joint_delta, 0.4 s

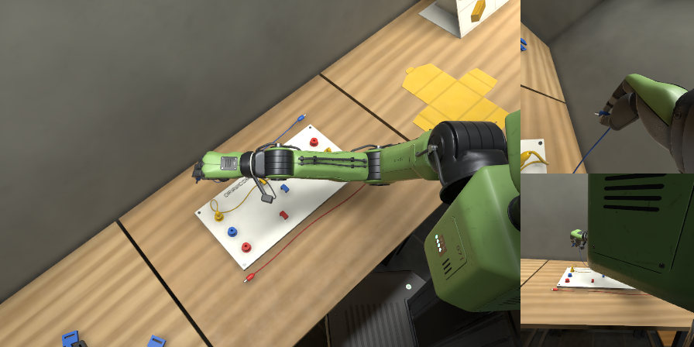R joints 8 26 112 -45 8, 606 -316 185, 61 -30 -74, 79 11 61, 1, tips 16 35 124, 16 58 125, 7 45 63, -11 43 56. Torso joints 717. Base. Camera 415 230 1104, 3 -51 -86, -100 4 -6

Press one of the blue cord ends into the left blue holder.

R462496577445349499t501512496i502489496m500500500r500500500 B500500500
